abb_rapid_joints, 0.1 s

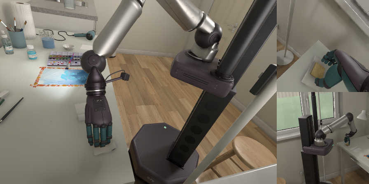R joints -41 66 32 79 12 37 -98, 218 524 42, 0 0 -100, -80 61 0, 57, tips 15 11 124, 21 82 125, 4 83 125, -12 83 122, -28 85 109. Torso joints 674. Camera 22 784 457, 30 -77 -57, -86 -48 19
MoveAbsJ [-40.9,66.3,32.4,79.2,12.2,37.2,-97.7], vmax, fine, tool0;
g_MoveTo 56.9;
Set_thumb [15.4,10.8,124.4];
Set_index [20.6,82.4,125.4];
Set_middle [4.3,82.9,125.2];
Set_ring [-12.4,83.1,121.5];
Set_little [-27.7,84.7,108.9];
Set_torso [674.2];

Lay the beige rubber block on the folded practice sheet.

MoveAbsJ [-39.4,60.9,32.4,82.5,14.0,39.3,-97.5], vmax, fine, tool0;
g_MoveTo 64.0;
Set_thumb [15.4,6.8,124.4];
Set_index [20.6,87.4,125.4];
Set_middle [4.3,86.9,125.2];
Set_ring [-12.4,88.1,121.5];
Set_little [-27.7,89.7,108.9];
